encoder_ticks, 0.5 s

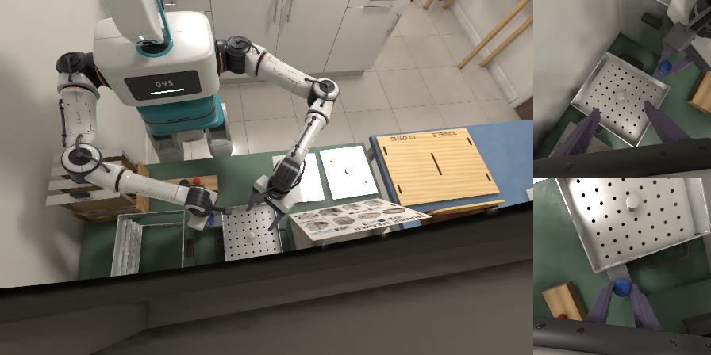R joints 89 1 -105 68 -85 76 -170, 490 35 92, -1 0 -100, 84 -54 0, 35. L joints 88 52 -87 94 93 -72 -13, 546 216 193, 20 -28 -94, -81 -58 0, 90. Torso joints 369. Base. Camera 741 124 1056, -36 16 -92, 23 97 8
3062,2056,853,2826,1082,2911,110,35,3049,2639,1062,3114,3111,1227,1895,90,369,0,0,2048

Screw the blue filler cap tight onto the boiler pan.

3063,2061,854,2833,1082,2910,112,0,3049,2639,1062,3114,3111,1227,1895,90,369,0,0,2048
